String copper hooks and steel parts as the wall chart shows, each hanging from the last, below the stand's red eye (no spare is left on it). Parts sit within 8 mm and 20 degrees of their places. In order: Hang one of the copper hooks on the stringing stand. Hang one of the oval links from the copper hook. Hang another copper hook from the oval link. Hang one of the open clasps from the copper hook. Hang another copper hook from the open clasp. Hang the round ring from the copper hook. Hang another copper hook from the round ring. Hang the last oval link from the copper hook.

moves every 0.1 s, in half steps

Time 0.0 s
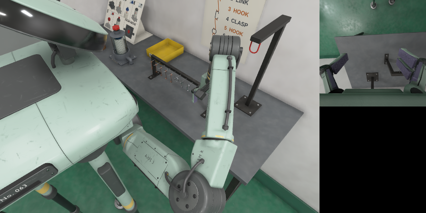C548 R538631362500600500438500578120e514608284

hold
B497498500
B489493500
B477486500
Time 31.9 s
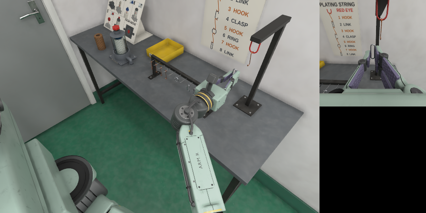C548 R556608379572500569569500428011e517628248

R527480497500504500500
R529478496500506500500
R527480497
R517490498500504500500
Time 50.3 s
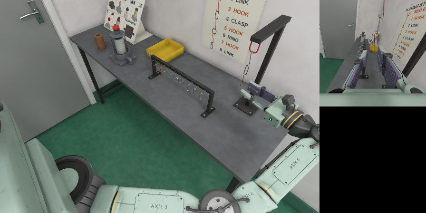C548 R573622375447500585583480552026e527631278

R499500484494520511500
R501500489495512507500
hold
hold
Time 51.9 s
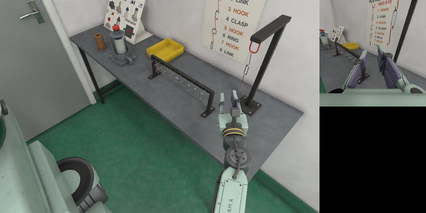C548 R554627372516500599598491484026e504631231

R464514502499534501500
R452528524499534501500
R442542549501532501500
R434550564501532501500e555524558
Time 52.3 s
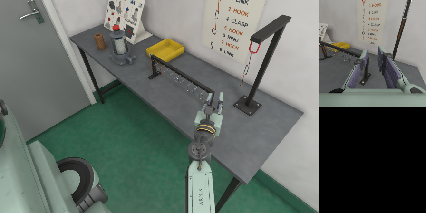C548 R545633377537500593593492463026e504630231

R431550567500532500500e570534587
R431550567500532500500
R437554565500532500500
R438552563499534501500
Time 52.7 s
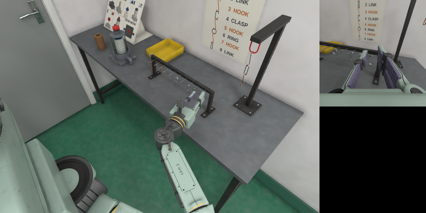C548 R529645392559499581580492441026e519639253

R437546562499532501500
R447536558500526500500
R466526552500518500500
R477518550500514500500
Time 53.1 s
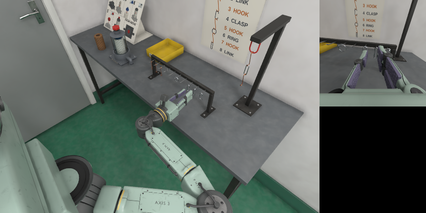C548 R520652404572500570570492429026e527649284

R482516549500512500500
R492512536500508500500
R506506522
R514500512
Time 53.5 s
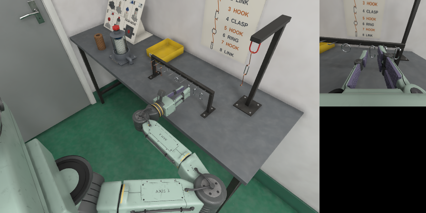C548 R519653411575500566566492425026e527652297

R512500511
R511502512
R514502512
R514500512
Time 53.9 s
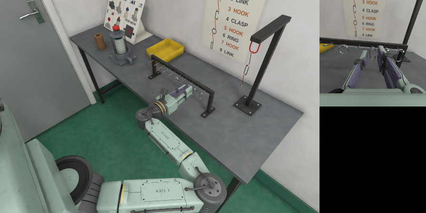C548 R521654413575500566566492425026e527652298

R511500512
R508500509
hold
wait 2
R499500499500500500487
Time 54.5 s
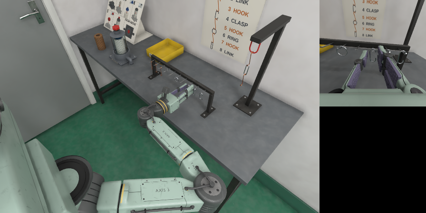C548 R523654415575500566566492426026e527652298

hold
R500500500
hold
hold
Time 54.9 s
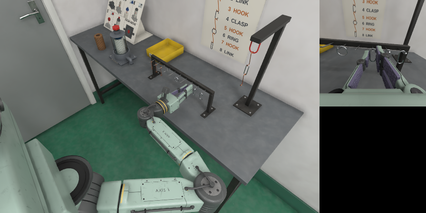C548 R523654414575500566566492425016e527652298

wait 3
R500498500
R500494500
R500492500
R499492499
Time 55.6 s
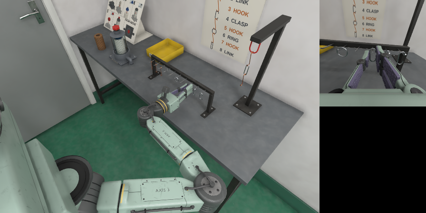C548 R523653415575500566566492425016e527651298

R495496494
R489498488
R486500488
R486500488
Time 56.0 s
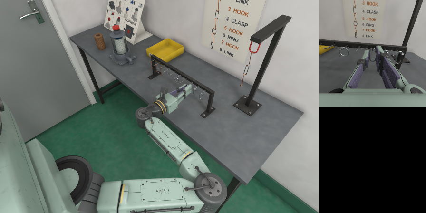C548 R521652413575500566566492426016e527651298

R486500491
R488500489
R486500488
R489498485
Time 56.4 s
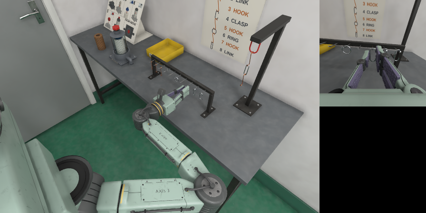C548 R518652410575500567566492426016e527651297

R508480476500498500500
R529462466501496501500
R541452458501494501500
R542454457
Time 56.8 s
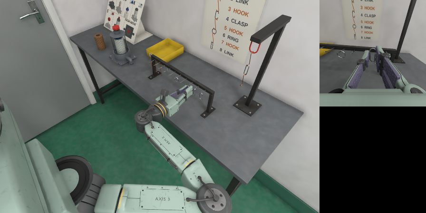C548 R521647405574500568568493427016e527648287

R552456453500498500500
R561460448
R565462447501498501500
R568462447
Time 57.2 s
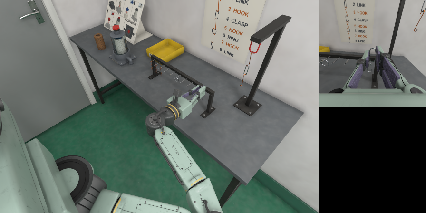C548 R534637393572500569569494428016e525641267

R567460448
R570458446
R571462447503500500500
R568464453
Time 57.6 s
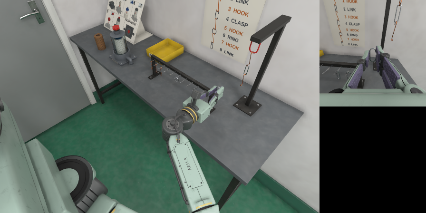C548 R547630383572500569569494428016e518636251

R554474470500502500500
R537486488500504500500
R527492497
R527492497500504500500
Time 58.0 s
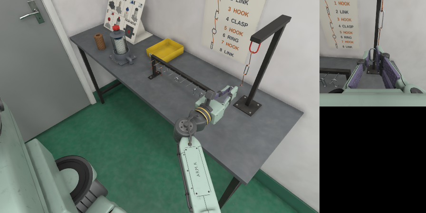C548 R558625378573500568568495427016e516634246

R527492497500504500500
R524494500
R516496499500502500500
hold
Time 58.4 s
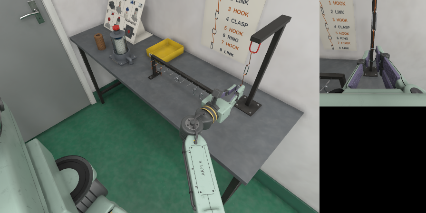C548 R563624378574500567567495426016e516632247

hold
hold
R507502507
R513504515
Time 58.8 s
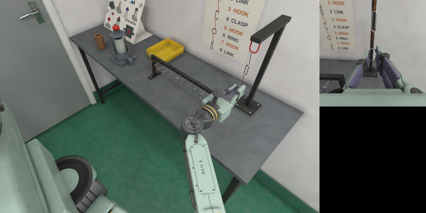C548 R563623378575500566566495425016e517632247

R513504515
R512500511
R511498509
R508500509
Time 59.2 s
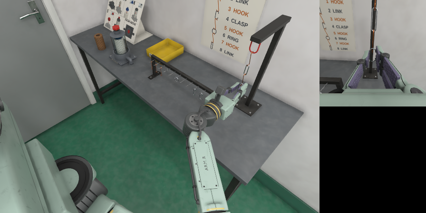C548 R566624381575500566566495425016e518632250

R505504506
R501506501
R500506500
R499508499
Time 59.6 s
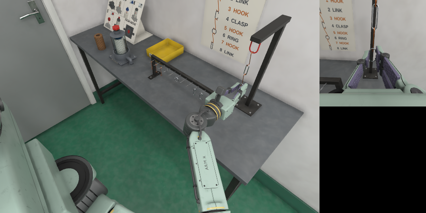C548 R567625381575500566566495425016e518633251

R500508500
R500506500
hold
hold
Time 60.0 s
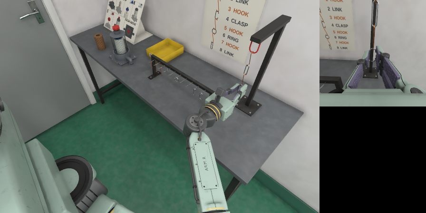C548 R566626381575500566566495425016e518634251

R500502500
R501504501
hold
hold
R501504499
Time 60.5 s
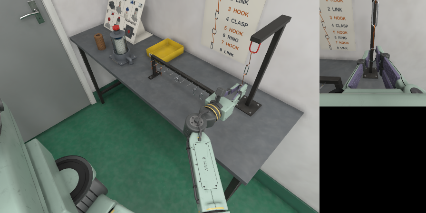C548 R567626382575500566566495425016e518635251

hold
R500504500499500501514
R500504500499500501510
hold
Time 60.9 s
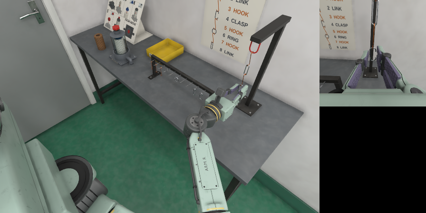C548 R567627381575500566566495425021e518634251

R500500500
hold
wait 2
R496500496
R489500491
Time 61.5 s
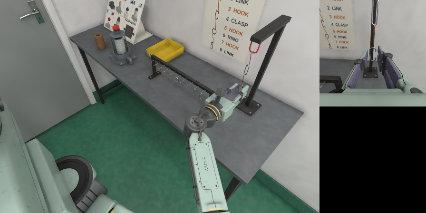C548 R566627381575500566566495425026e518634250

R486500488
R488500489
R488500489
R486500488
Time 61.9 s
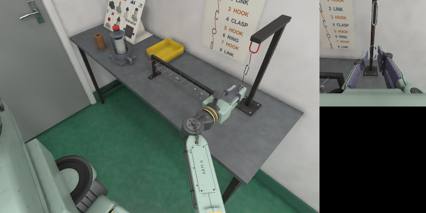C548 R564627379575500566566495425026e517634248

R478504490
R472510493
R469514495
R473514494
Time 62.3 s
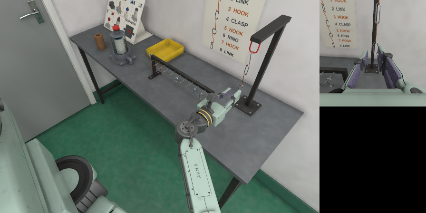C548 R558628377575500566566495425026e516636246

R480510496
hold
hold
hold
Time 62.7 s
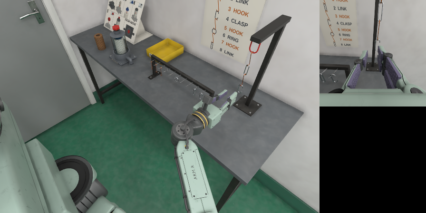C548 R556630377575500566566495425026e516637246

R466508522499498499500
R432518544497498497500
R418524555496498496500
R419526556495496494500
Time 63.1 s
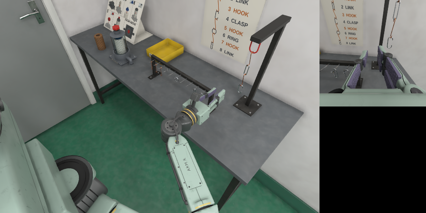C548 R547632382574500567567493426026e520638255

R418526555496496496500
R415528558495496497500
R419530562495498497500
R423536569495500494500
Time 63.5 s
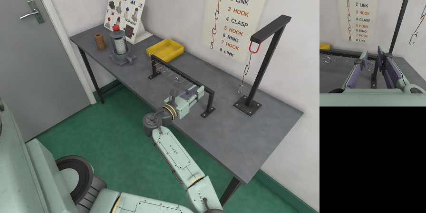C548 R528638396572500569569487429026e526640274

R428538573495500494500
R430536571495500494500
R431534570496500496500
R430538568495500497500
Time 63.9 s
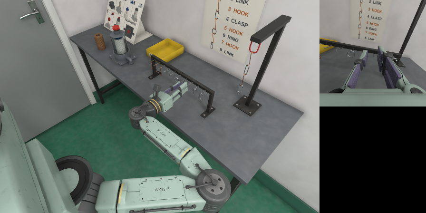C548 R513646411572500569568482429026e528643300

R433540569495500497500
R437540567495500494500
R444536566496502496500
R448532568495502497500
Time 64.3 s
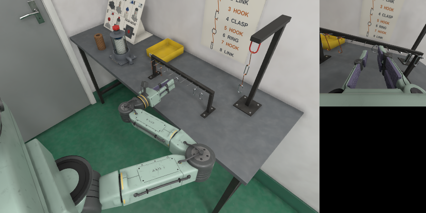C548 R500654426573500568567477429026e522648323

R453528564496502498500
R451530565497502497500
R451532565497502497500
R454530563496502496500
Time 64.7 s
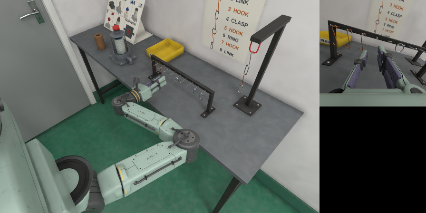C548 R490661440574500567565474428026e513652340

R476516543
R499504523
R512498513
R512498511
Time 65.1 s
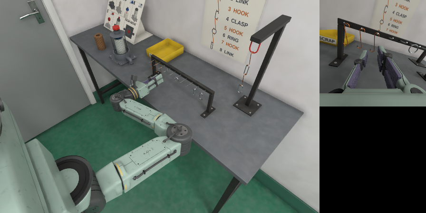C548 R488663446575500566564472428026e509652346

R514500512
R512500511
R512500511
R512498511
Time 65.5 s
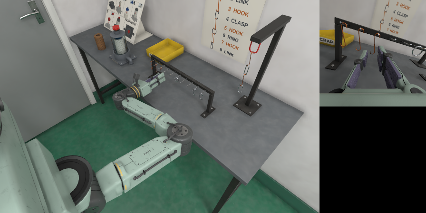C548 R491663449575500567564472428026e509652345

hold
R503500503
hold
hold
R499500501500500500484
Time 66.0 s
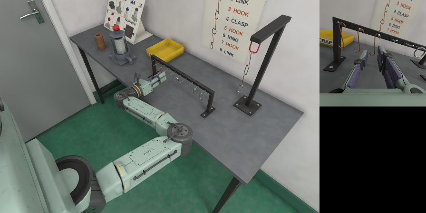C548 R492662450575500567564472428026e509652345

hold
R499500501
hold
hold
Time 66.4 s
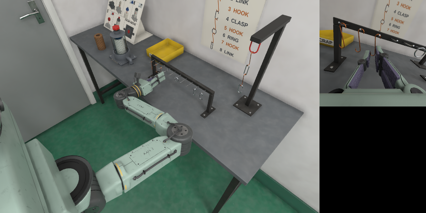C548 R491662450575500567564472428013e509652346

hold
hold
R500498500500500500497
R499494501
R499492501
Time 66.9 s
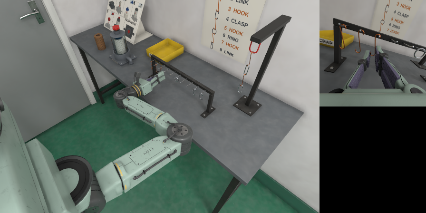C548 R491662450575500567564472428012e509652346

R497492500
R493496493
R487498485
R481500482
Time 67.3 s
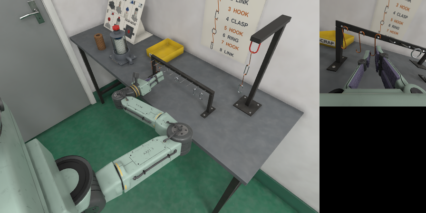C548 R489661448574500567564472428012e509651346

R481500482
R480500480
R486498478
R511482461500494500500
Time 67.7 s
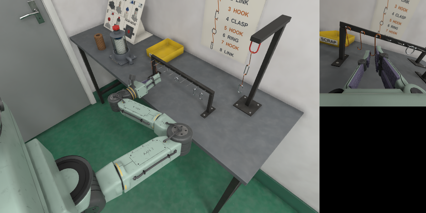C548 R486660444574500567565472429012e509652346

R539466441500490500500
R553458431500488500500
R555458429500486500500
R558456429500486500500
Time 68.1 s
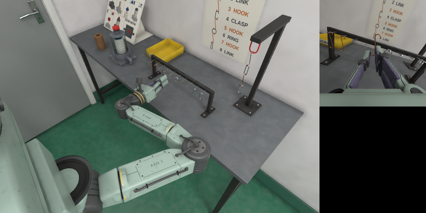C548 R496652429567500574571472435012e521646327

R560456430500484500500
R563466433500480500500
R566478433500476500500
R570484432500472500500
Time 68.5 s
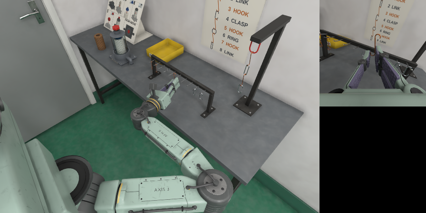C548 R509645415555500583580472447012e528639295

R569486433500470500500
R570486432500470500500
R569484430500470500500
R569484430500470500500
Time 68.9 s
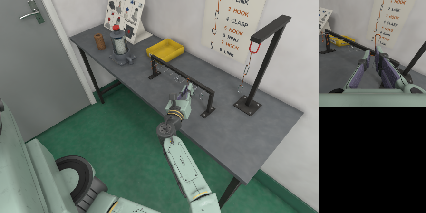C548 R523642400536500593590472465012e522633259

R569484433500470500500
R570484434500470500500
R569482433500470500500
R567482434500472500500
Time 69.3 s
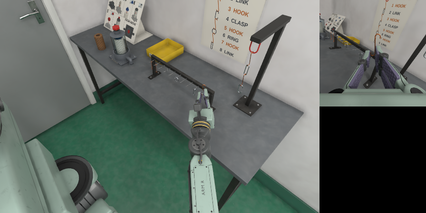C548 R537639386516500599595472485012e511636238

R567484437500472500500
R553492460500468500500
R540500485500466500500
R533504500500466500500
